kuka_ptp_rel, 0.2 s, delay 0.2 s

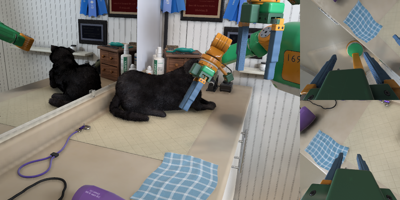R joints 37 56 -32 138 -131 98 -103, 386 -192 1054, 54 4 -84, -28 -93 -22, 40. L joints 128 16 -100 65 -57 106 -129, 379 81 1229, 0 0 -100, 0 -100 0, 80. Torso joints 900. Camera 831 571 1357, -37 -87 -31, -92 38 3

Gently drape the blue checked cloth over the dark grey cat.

R: PTP_REL {A1 6.39, A2 -8.44, A3 -14.23, A4 -8.70, A5 -10.34, A6 1.81, A7 5.71}
L: PTP_REL {A1 -0.11, A2 0.28, A3 -0.03, A4 0.83, A5 -0.02, A6 -0.42, A7 0.41}
SET_torso({t1 2.1})
